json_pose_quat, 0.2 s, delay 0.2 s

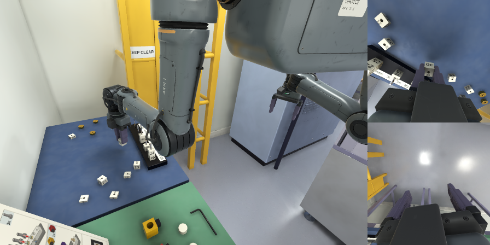R 300 -341 160, 0 0 -100, -87 -50 0, 94. L 390 416 70, 0 0 -100, 79 62 0, 23. Base. Camera -308 348 538, 83 -26 -50, -28 -96 3
{"right": {"position": [0.300, -0.341, 0.160], "rotation": [0.000, -0.866, 0.500, 0.000], "gripper": 0.094}, "left": {"position": [0.390, 0.416, 0.070], "rotation": [0.002, 0.439, 0.899, 0.002], "gripper": 0.023}, "base": [0.000, 0.000, 0.000]}

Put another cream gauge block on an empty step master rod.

{"left": {"position": [0.465, 0.389, 0.123], "rotation": [0.001, 0.519, 0.855, 0.000], "gripper": 0.000}}
